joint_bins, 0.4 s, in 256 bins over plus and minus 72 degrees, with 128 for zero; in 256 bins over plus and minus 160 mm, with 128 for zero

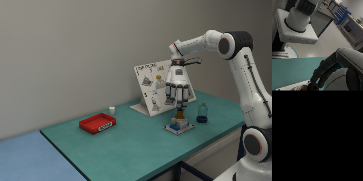R joints 20 29 78 -34 137 155, 524 -118 129, -1 3 -100, -69 73 2, 19, tips 22 45 177, 34 85 178, 9 85 177, -14 57 93, -30 55 83. Torso joints 437. Base. Camera -217 821 614, 71 -62 -33, -66 -76 0

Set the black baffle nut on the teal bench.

112 128 127 83 141 63 3 129 136 125 128 124 127 128 124 127 128 128 124 128 129 125 128 128 128 128
